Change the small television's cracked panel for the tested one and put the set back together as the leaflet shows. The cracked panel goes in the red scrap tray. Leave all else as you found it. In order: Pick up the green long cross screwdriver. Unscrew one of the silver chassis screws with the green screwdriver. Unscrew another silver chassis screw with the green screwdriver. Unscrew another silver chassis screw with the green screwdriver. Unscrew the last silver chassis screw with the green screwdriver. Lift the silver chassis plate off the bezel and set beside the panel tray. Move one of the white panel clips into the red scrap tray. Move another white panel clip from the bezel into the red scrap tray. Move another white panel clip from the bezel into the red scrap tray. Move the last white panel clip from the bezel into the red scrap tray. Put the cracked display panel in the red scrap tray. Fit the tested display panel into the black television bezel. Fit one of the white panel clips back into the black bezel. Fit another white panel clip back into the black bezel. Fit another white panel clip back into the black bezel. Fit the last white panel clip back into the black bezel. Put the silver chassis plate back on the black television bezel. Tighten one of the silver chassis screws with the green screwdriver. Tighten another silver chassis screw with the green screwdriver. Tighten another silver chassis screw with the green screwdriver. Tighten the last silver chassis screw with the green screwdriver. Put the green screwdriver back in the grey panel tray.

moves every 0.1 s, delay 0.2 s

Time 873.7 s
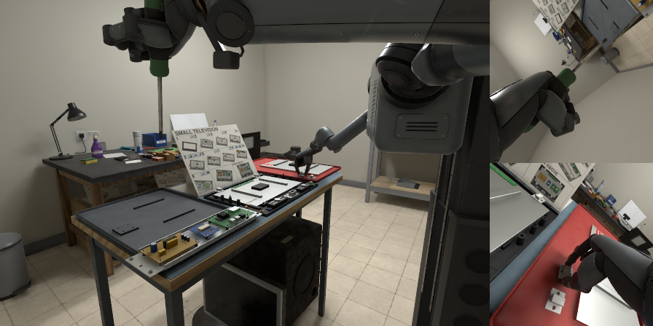C512 R570582579498600502423497564010t515525624i525560625m506544564r487541557e661486537 L450475349402513488511488401000t523465594i525456566m506462565r487462560e581479306

R499489491
R498487486
R496487481500501500500e510504493
R495489477499503498500e511514491
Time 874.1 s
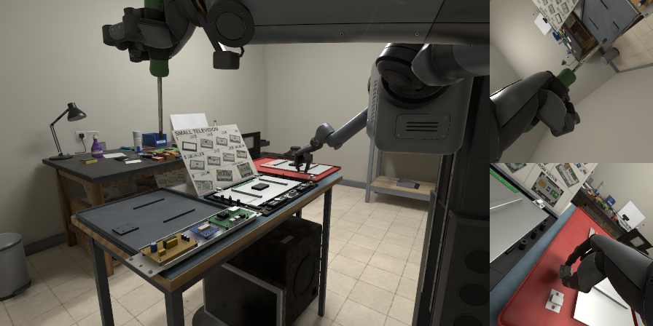C512 R570577577498600502423497564010t516526624i525560625m506545563r486543556e662482536 L450476349402513488511488401000t523465594i525456566m506462565r487462560e581479306

R493492474498504496500e507517494
R490496471497506495500e497515501
R488500468496507494500
R488501466496507494500
